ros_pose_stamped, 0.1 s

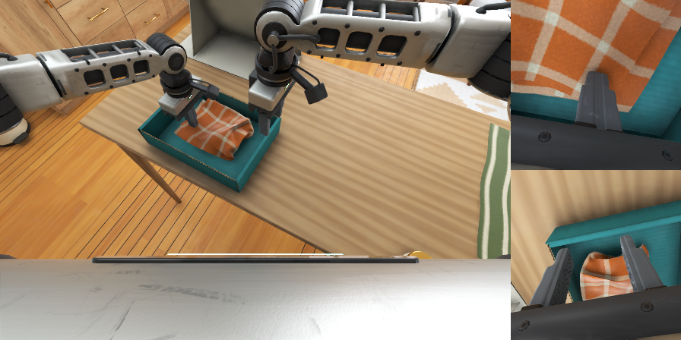R 424 -35 132, 0 0 -100, -87 49 0, 50. L 508 176 23, 0 0 -100, -87 49 0, 0. Base. Head 0 63. Camera 103 0 521, 45 0 -89, 0 -100 0
right_pose: {position: {x: 0.4242, y: -0.0345, z: 0.1324}, orientation: {x: 0.505, y: -0.863, z: 0.002, w: 0.000}}
right_gripper: {position: 0.0503}
left_pose: {position: {x: 0.5085, y: 0.1760, z: 0.0232}, orientation: {x: -0.505, y: 0.863, z: -0.001, w: 0.000}}
left_gripper: {position: 0.0000}
base: {forward: 0.0000, left: 0.0000, turn_left: 0.000}
head: {pan: 0.000, tilt: 1.100}

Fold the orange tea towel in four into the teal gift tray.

left_pose: {position: {x: 0.5080, y: 0.1770, z: 0.0219}, orientation: {x: -0.505, y: 0.863, z: -0.001, w: 0.000}}
left_gripper: {position: 0.0001}
head: {pan: 0.002, tilt: 1.099}
